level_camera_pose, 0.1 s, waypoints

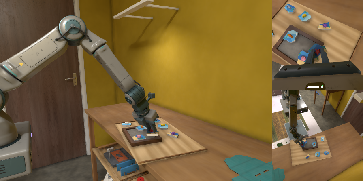R 64 340 859, 33 85 42, 79 0 -62, 21. Camera 423, -1 17 99, 100 4 0
R516585465533585542579500438021

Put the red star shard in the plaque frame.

R509585473544585529555500416000
